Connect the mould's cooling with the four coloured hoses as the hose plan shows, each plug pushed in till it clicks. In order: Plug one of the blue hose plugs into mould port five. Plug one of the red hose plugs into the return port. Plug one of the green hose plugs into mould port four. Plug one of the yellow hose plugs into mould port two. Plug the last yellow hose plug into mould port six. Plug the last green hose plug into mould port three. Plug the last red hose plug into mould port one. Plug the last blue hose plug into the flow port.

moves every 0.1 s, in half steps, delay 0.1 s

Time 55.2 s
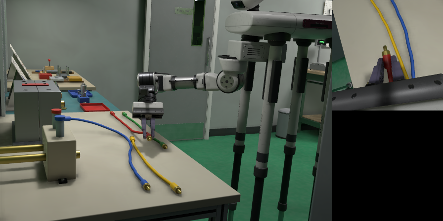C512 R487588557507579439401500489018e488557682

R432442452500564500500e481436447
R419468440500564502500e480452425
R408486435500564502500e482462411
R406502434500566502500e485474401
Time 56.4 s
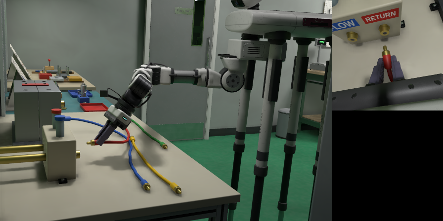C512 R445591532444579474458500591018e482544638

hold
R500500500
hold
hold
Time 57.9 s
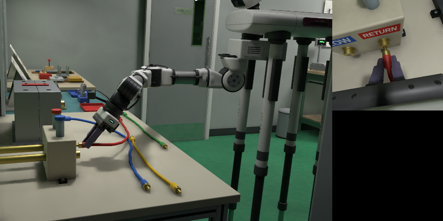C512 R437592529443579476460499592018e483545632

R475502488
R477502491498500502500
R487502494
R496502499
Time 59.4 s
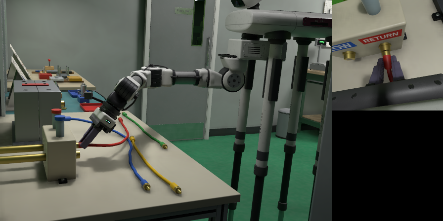C512 R434592528443578475460500592018e484545631

hold
hold
hold
R500498502
R513486506
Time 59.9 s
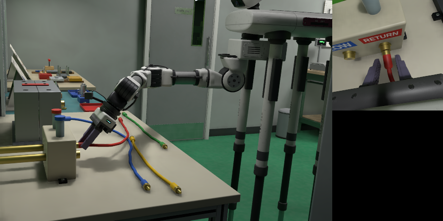C512 R435592528443578475460500592035e484545632

R531470512500498498500
R546456520500484498500
R555450528500468500500
R570460546500452500500
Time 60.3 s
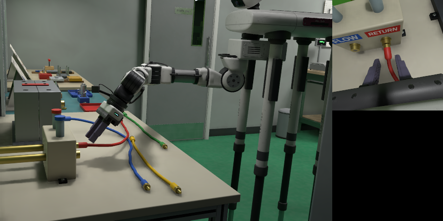C512 R442586531445579471454500589035e483542636

R586476566500440500500
R593490584502434500500
R597498590502432498500
R598502592500434498500
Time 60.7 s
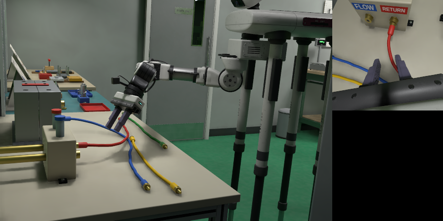C512 R459581545461579452422499562035e482541660

R598502594500434498500
R600500597500432498500
R600502597500432498500
R598510594500432498500
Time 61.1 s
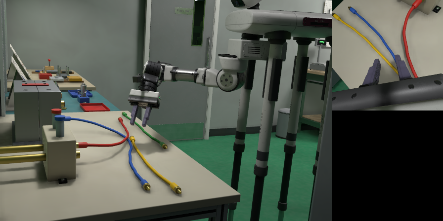C512 R479581565487579440402499520035e489546687

R593520590500432498500
R573540571500438498500
R550558547500446498500
R529560526500462498500
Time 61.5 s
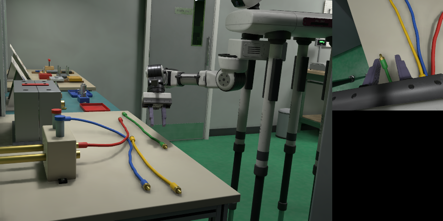C512 R495585580511579440402499481035e500555704

R516550514500478498500
R507530507500490498500
hold
hold
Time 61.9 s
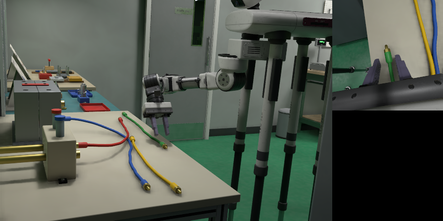C512 R499596584523579443407500462035e503563705

R500500500
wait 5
R501510496
R503522490
R506534485500498500500
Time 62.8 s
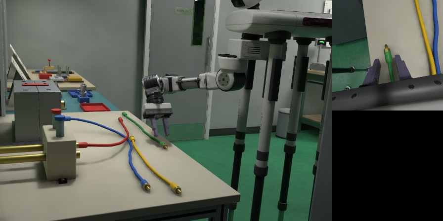C512 R499596583523579443407500462035e503563705

R506540483
R504536484e494524487
R504526488
R503514494
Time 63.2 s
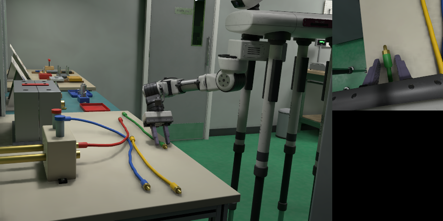C512 R501605580524579443408500461035e502567702

hold
hold
R500504498500500500466
hold
hold
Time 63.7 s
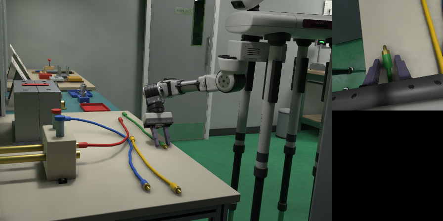C512 R501605580524579443408500461035e501568702

hold
hold
hold
hold
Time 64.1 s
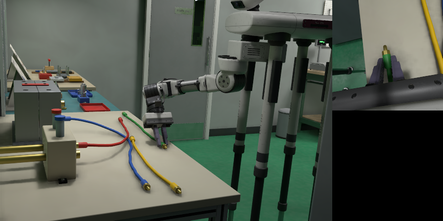C512 R501605580524579443408500461018e501568702

hold
R494486501500504500500
R481464503500508500500
R467434506500520500500
R456414508500534500500
R450398509500542500500
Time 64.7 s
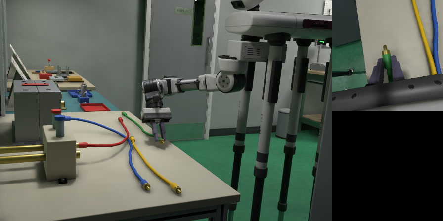C512 R497598580520579442405500468018e501564703

R442390510500546500500
R427396514500550500500
R411412518500554500500
R392442523500554500500
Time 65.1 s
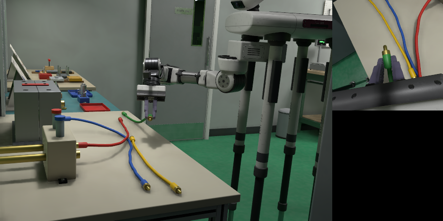C512 R485576582500579439400500500018e501549706

R377468525500552500500
R371488528500550500500
R369496528500548502500e492482487
R369500528500548502500e487486480
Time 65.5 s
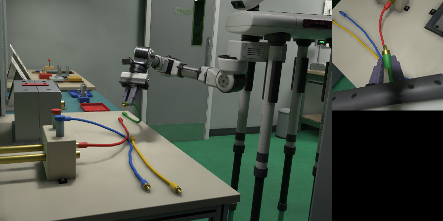C512 R461568588478579443407501536018e501540706

R371508528500550502500
R379532526500554502500
R394560520502556502500
R426586510502554500500
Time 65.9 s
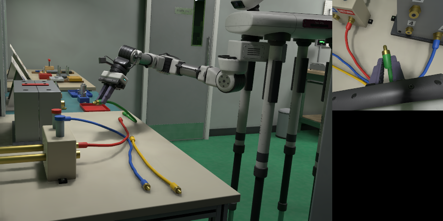C512 R434570594459579454426501567018e498537701

R455598502502546500500
R472586496500536502500
R478562495500528502500
R485534494500518500500
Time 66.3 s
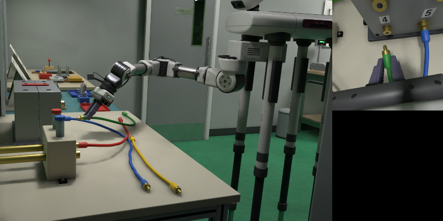C512 R422587595446579470452500588018e493541694

R485514494502510500500
R475504488
R468500485500502500500
R477500489
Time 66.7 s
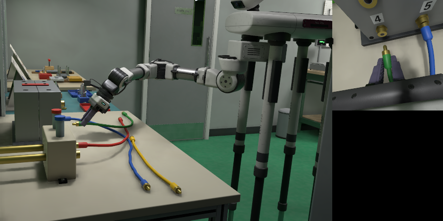C512 R419592594444579475460500592018e491543689

hold
hold
hold
R492502497
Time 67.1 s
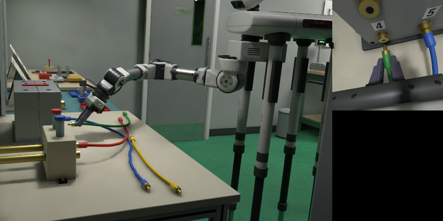C512 R415592592443579476460500592018e489543687

R485502494
R481500491
R479500491
R477500491
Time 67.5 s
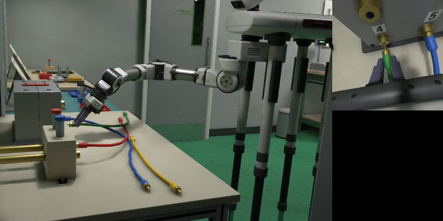C512 R413592591444579476460500592018e489544685

R477500491
R475500490
R475500490
R477500491
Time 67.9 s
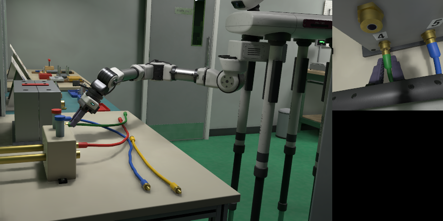C512 R410592589445580476460500592018e487544682

R486500496
R496500499
R505498505
R507498505
